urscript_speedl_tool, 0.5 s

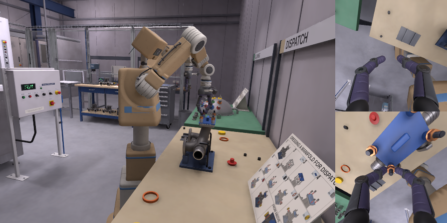R 216 245 1133, 0 100 0, -87 0 -49, 16, tips 0 -17 146, 0 16 147. L 164 171 1595, 0 100 0, 16 0 -99, 26, tips 0 22 146, 0 -21 147. Base. Camera 523, 1 22 98, 100 -4 0

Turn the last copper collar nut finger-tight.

speedl(in_tool([0.000, 0.000, 0.000, 0.00, 0.00, 0.00]), a=5) # right
rq_move(255) # right
set_thumb([0.000, 0.026, -0.010]) # right
set_index([0.000, -0.037, -0.016]) # right
speedl(in_tool([0.000, 0.000, 0.000, 0.00, 0.00, 0.00]), a=5) # left
rq_move(202) # left
set_thumb([0.000, 0.000, 0.000]) # left
set_index([0.000, 0.000, 0.000]) # left
set_base([0.000, 0.000, 0.000])
